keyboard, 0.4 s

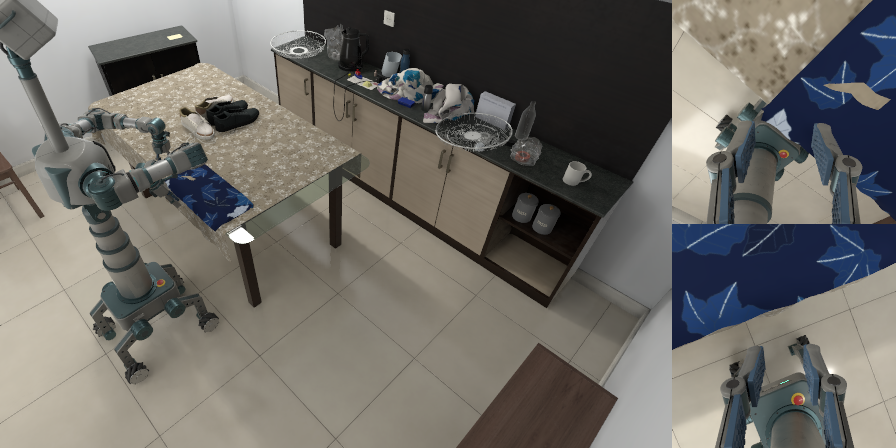R -753 1403 1530, 42 90 11, 42 -8 -90, 34. L -869 1384 1799, -4 100 -3, 100 4 -9, 50. Base. Camera 2235, 0 71 70, 100 0 0

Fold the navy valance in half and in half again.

R> a25 f4 w36 q14 l7 L> d25 w23 i1 e8 l1
